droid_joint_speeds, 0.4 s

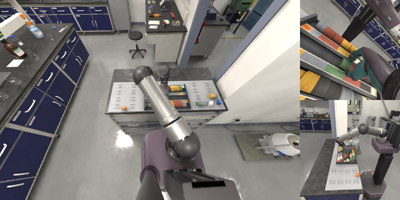R joints -30 73 -50 78 -138 -90 -26, 486 1 45, 0 0 -100, -100 2 0, 29, tips 13 25 124, 23 69 125, 5 70 125, -10 43 56, -22 42 51. Torso joints 817. Base. Camera 11 152 796, 51 -2 -86, -4 -100 0

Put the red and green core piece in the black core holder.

[0.00, -0.02, -0.01, 0.01, -0.01, -0.01, 0.00, 0.61, -0.006, -0.077, 0.021, 0.003, 0.045, 0.009, 0.001, 0.043, 0.012, 0.000, 0.000, 0.000, 0.000, 0.000, 0.000, 0.000, 0.000, 0.000, 0.000]
